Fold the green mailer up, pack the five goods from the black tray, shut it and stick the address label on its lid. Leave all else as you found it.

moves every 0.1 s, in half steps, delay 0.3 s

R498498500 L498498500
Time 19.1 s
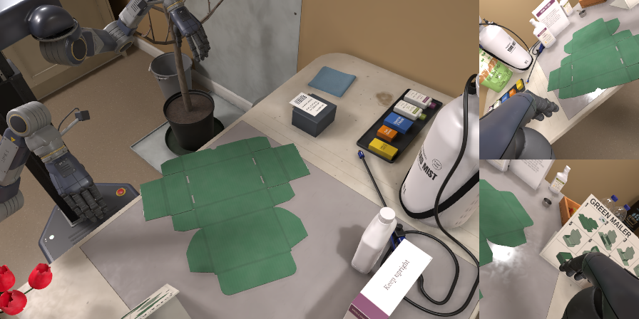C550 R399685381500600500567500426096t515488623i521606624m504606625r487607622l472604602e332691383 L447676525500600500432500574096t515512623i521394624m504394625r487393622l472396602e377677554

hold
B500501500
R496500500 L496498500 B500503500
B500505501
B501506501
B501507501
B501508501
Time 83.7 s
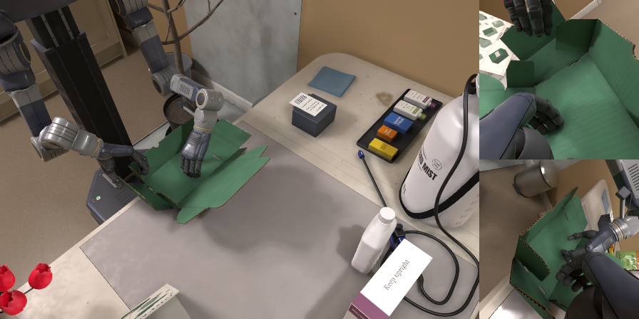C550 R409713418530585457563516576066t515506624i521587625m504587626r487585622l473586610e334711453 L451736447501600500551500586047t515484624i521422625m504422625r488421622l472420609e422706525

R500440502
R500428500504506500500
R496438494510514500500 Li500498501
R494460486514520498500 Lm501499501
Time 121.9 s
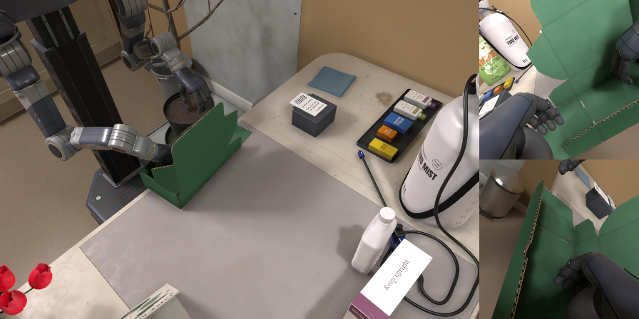C550 R437732436507599486583502556047t515515625i521578625m504578626r487578621l473580609e348709452 L449712493503597476420517558047t515485624i521422625m504422625r488421622l472420609e382709569

R496522498i500503502
Rt501500500
Ri500504502
Rt501501500i500505501
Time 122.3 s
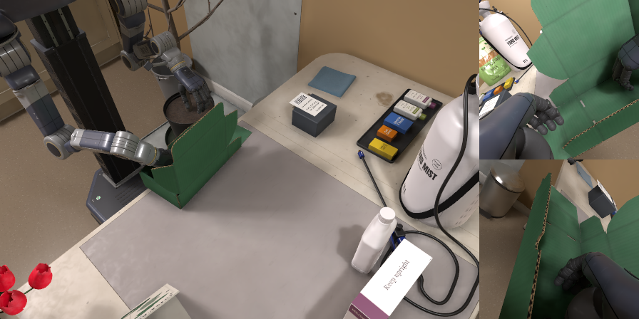C550 R437736436509599487583500556046t514516624i521576624m504578626r487578621l473580609e346709453 L449712493504597476421517558047t515485624i521422625m504422625r488421622l472420609e382709569

Ri500506501
L502500496
Ri500507501
L502502498
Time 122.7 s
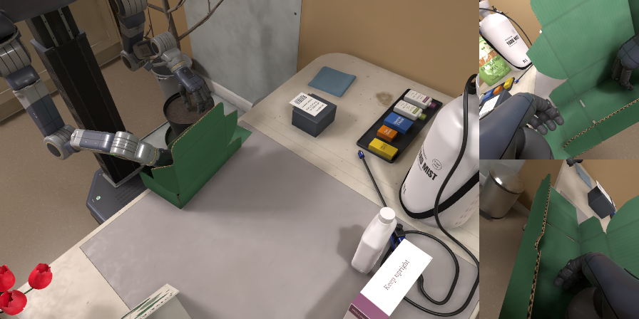C550 R437736436510599487583499556046t515515624i521575625m504578626r487578621l473580609e346709453 L449713493503597476421517558047t515485624i521422625m504422625r488421622l472420609e382709569

Ri500508502
hold
hold
R498524500i500509501 L502500502 B500499500
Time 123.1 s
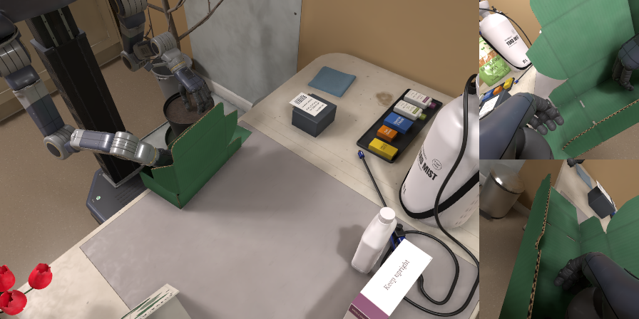C550 R437736436510599487583499556046t515516624i521575625m504578626r487578621l473580609e346709453 L449713493503597476421517558047t515485624i521422625m504422625r488421622l472420609e383709569

R502524504 L506500504 B500497500
R504524508i500510500 L508500506 B501494500
R506524510 L508500510 B501492501
R506524512i501511501 L510500512 B501491501
R508522516i501511501 L514500514 B502490501
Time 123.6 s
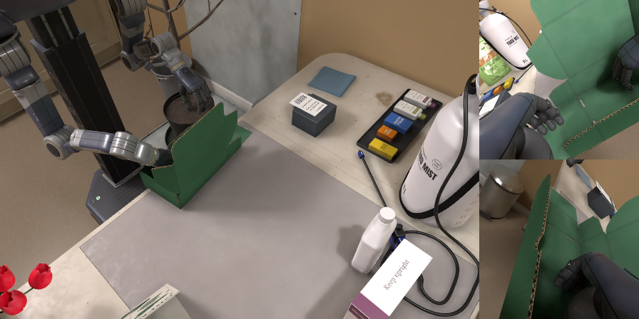C550 R437736436510599487583499556046t515516624i521575626m504578626r487578621l473580609e346709453 L449713493504597476421517558047t515485624i521422625m504422625r488421622l472420609e382709568

R512522520i501511501 L516502518 B502488501
R514522522t499498500i501511501 L516502520 B502486501
R514522524t499499500i501512501 L516500522 B502486501
R514522524i501513501 L518500522 B502485501
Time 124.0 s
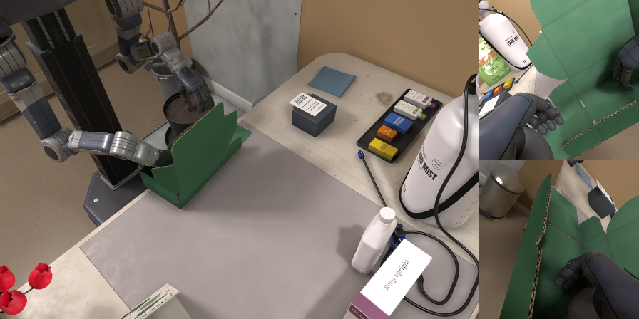C550 R437736436510599487583499556045t515517624i521576625m504578626r487578621l473580609e345709450 L449712493504597476421517558047t515485624i521422625m504422625r488421622l472420609e379709565

R514522524 L520502524 B502485500
R514522526t499499500i501513501 L518500524 B502485501
R514522526i501513501 L518500522 B502485501
R514522526 L518500522 B502485501
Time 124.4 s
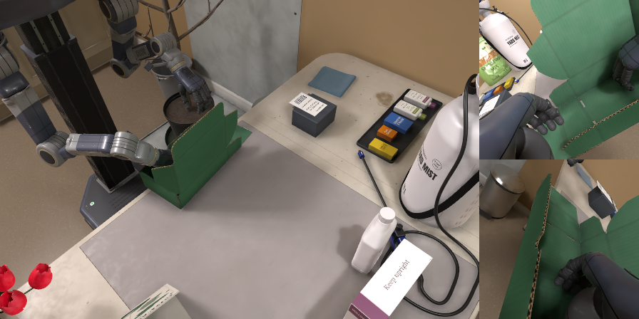C550 R437736436509599487583499556046t515516624i521576625m504578626r487578621l473580609e343709445 L449713493504597476420517558047t515485624i521422625m504422625r488421622l472420609e374709558

R514522524 L516502522 B502486501
R512522522i501513501 L516502520 B502487501
R510522520 L516500518 B502489500
R510522516 L512500516 B501491500
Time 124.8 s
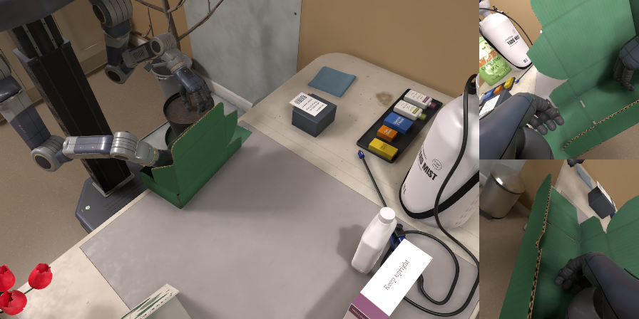C550 R437736436510599487583499556047t515516624i521577625m504578626r487578621l473580609e341708439 L449712493504597476420517558047t515485624i521422625m504422625r488421622l472420609e370710550

R508522514 L510502512 B501492501
R504522512496502506500 L508502510 B501494501
R502524508t501500500i500513501 L508502506 B501496500
L506502504
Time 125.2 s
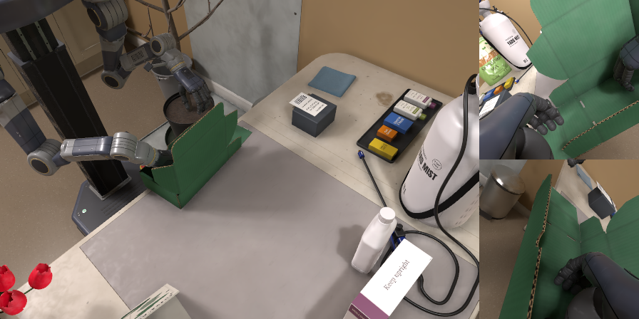C550 R437736436510599488582499557048t515515624i521577625m504578626r487578621l473580609e341708436 L449712493504597476420517558047t515485624i521422625m504422625r488421622l472420609e368711544

R500524502
hold
hold
hold
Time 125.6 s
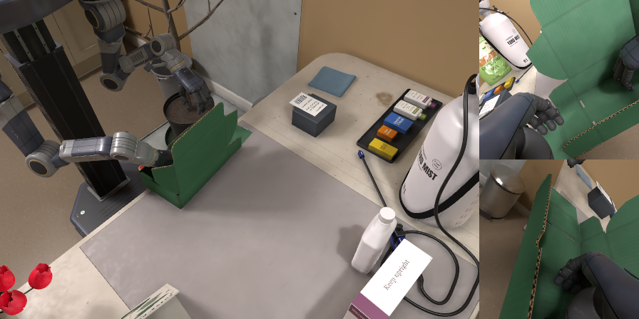C550 R437736436510599487583499556048t515515624i521578626m504578626r487578621l473580609e340708434 L449713493504597476420517558047t515485624i521422625m504422625r488421622l472420609e367711541

R502512498500500500500i500514500 L514528492
R502522498 L526554484
Ri500507500 L534556478500498500500
R496524498t499503500i500492500 L538542474
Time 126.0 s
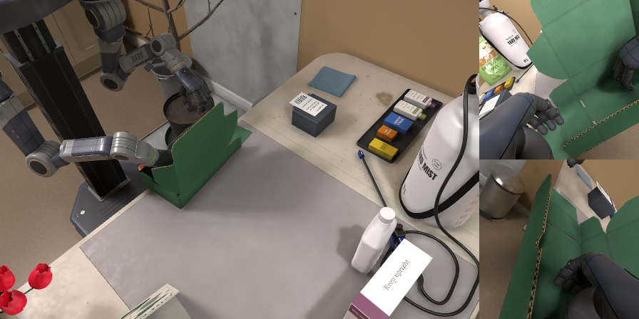C550 R437736436510599487583499556047t515515624i521577626m504578626r487578621l473580609e340708434 L449713493504597476420517558047t515485624i521422625m504422625r488421622l472420609e367711541

R496522498i500488500 L542524466
Rt500513499i500497500m500497499r500501500l500501500 L546510458
Rt501527495i500490500m501493498 L540502450502500500500
Rt503540489i500483499m501489497 L528500442506500500500
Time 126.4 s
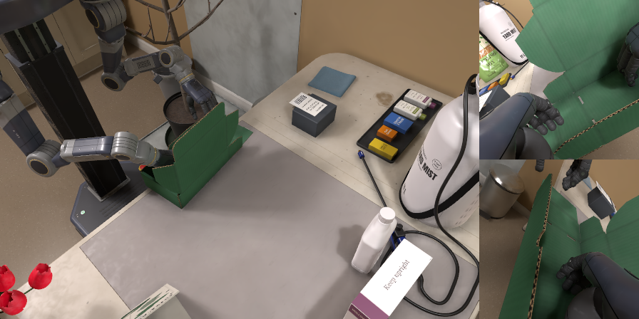C550 R438736436511599487582499557056t516513624i521590626m504578626r487578621l473580609e340708434 L456723489504597476420517557047t515485624i521422625m504422625r488421622l472420609e369711541

Ri500481499m500492498l500499500 L516500434514498502500t501498500
Rt499481504i500490500m500506502r500499500 L504500432522498504500t501497500
Ri500491500 L486498434526498504500t502497500
Ri501492500 L470498440528498504500t502497500
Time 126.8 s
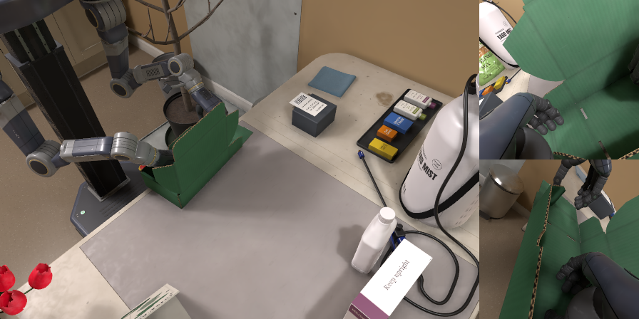C550 R438736436512599488582497557030t516534621i521587625m504572624r487579621l473581609e340708434 L464725478503598478420515558049t514486624i521422625m504422625r488421622l472420609e380714532

Rt499483502i501492500m500503500 L454502454526500510500t502497500
Rt499483502i501494500 L446506468520500518500
Rt499483502 L446508482516500520500
Rt500484501 L456504494512500516500t502500500
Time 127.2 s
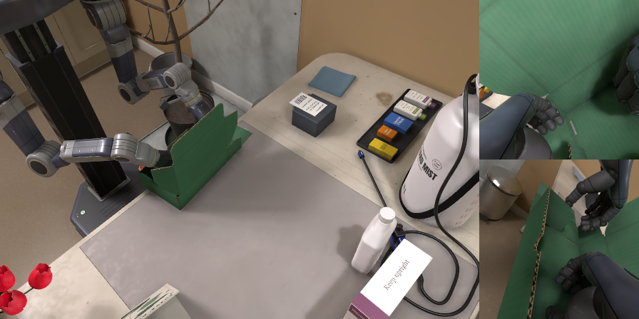C550 R439736436513599488582496556034t516529623i520579625m504577626r487578621l473580609e340708434 L462725465500600497419502558047t514484624i521422625m504422625r488421622l472420609e389714523

Rt500484501i501499500 L496490506498500500500t501501500
Rt501485501i501500500 L540474514484500484500t501502500
Ri501501500 L560464530474500482500
Rt502487501i501502500 L562460546468500486500t500502500
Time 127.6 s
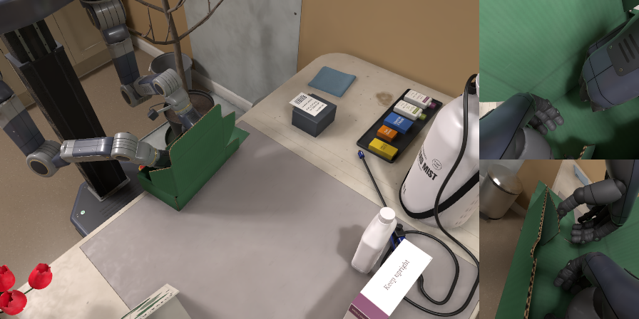C550 R438736436512599487583497556041t514520624i521574625m504578625r487578621l473580609e340708434 L451726461487599510419484557044t515481624i521422625m504422625r488421622l472420609e392713518

Ri501503500 L568468560468500492500
Rt502487501i501504501 L576484568470502496500t499501500
Rt503486501i501504501 L582494570468502496500
Ri501505501 L582498560468502498500
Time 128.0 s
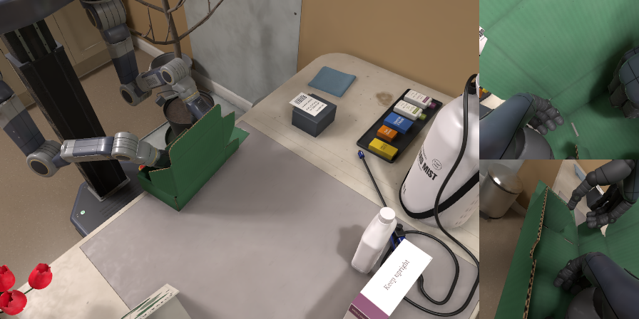C550 R438736436511598487583498556044t514517624i521574625m504578625r487578621l473580609e340708434 L462719467498600492419503558046t516483624i521422625m504422625r488421622l472420609e391714521

L582512518472504502500
Rt504487500i500506500 L574528472476504502500
Ri500507501 L534546450490502498500
L486554452502498494500
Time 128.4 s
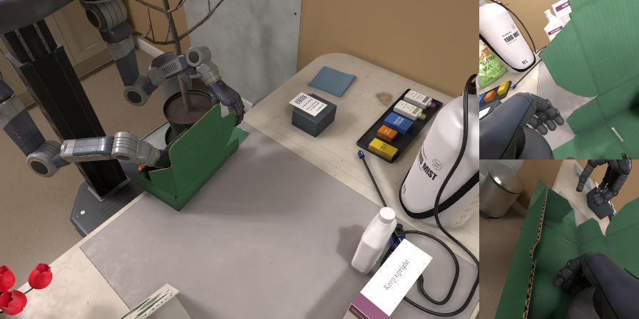C550 R438736436511598487583498556045t514516624i521574625m504578625r487578621l473580609e340708434 L480717480499595469420518557047t515484624i521422625m504422625r488421622l472420609e396713520

Ri500507501 L452540476508496494500
Rt504492500 L440518502508498494500
L436504514508498496500
Rt504494500i501506500 L434496512512498496500
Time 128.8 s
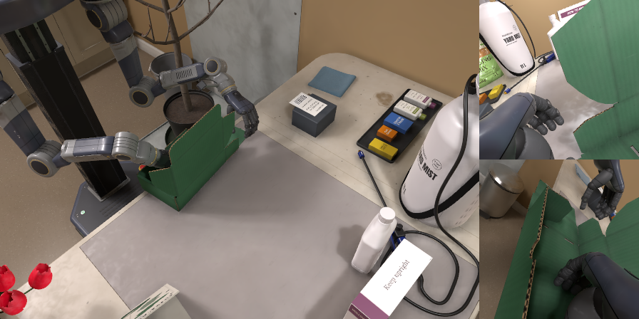C550 R438736436511599487582498557050t514512624i521576625m504578625r487578621l473580609e340708434 L488726472499592460421524557047t515484624i521422625m504422625r488421622l472420609e398712518

Rt505495501i501507501 L432494496516498496500i500501500
Rt505496501 L432494478516496494500i500502500
Rt505497501 L438496460516496492500
Rt504498500 L448496446516496492500
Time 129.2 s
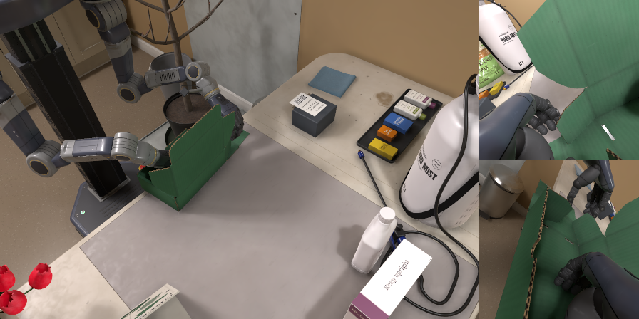C550 R438736436511599487582498557051t514511624i521577625m504578625r487578621l473580609e340708434 L475728475504594467421523556047t515484624i521421625m504422625r488421622l472420609e385714527

L466498436514498490500
Rt505499500 L486500434514498490500
L500502440510498490500
Rt505500501 L508502454506498492500
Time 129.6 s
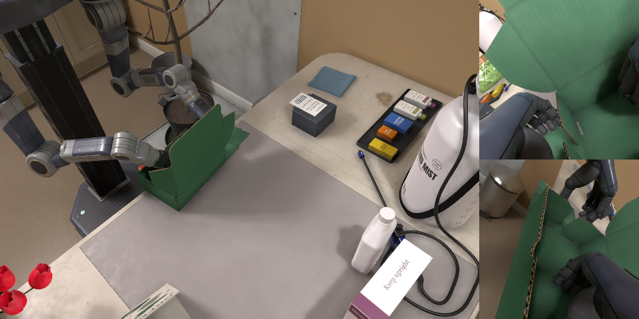C550 R438736436511599487582498557051t515512625i521578626m504578625r487578621l473580609e340708434 L462727467510597479420521556046t515484624i521423625m504422625r488421622l472420609e379714535

Rt505501501i500506500 L502482496502500500500i501499500
L494456534498502506500
Rt504502500 L498444552496504506500
L508448556498506502500i500499500
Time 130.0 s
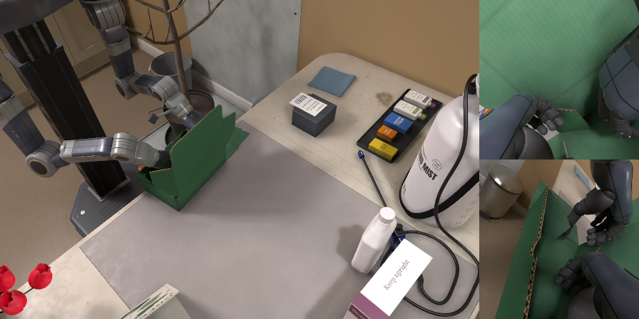C550 R438736435511599487582498557051t515512624i521578626m504578625r487578621l473580609e340708434 L461727455517598487421522557046t515484624i521424625m504422625r488421622l472420609e384714530

L512462572496514494500
Rt505503500i500504500 L512482588492520484500
L510500596488522480500
Rt505504500i500503500 L506514594484520478500
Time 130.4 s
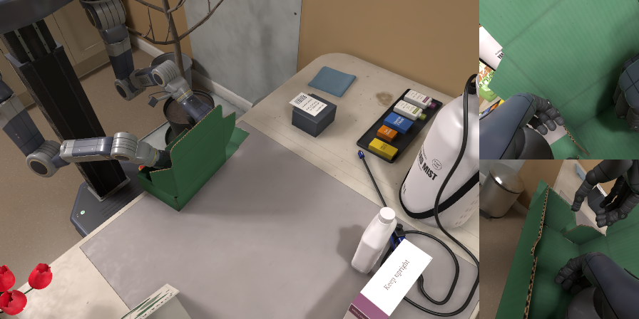C550 R438736435511599487582499557050t515513625i521579625m504578625r487578621l473580609e340708434 L461716465514598484422521558046t515484624i521423625m504422625r488421622l472420609e384714530

L500530588482520480500
Rt505505500 L492542584480520482500e436478536
Ri500501501 L490550582478520482500e450480524
L490548578478518482500e472490504
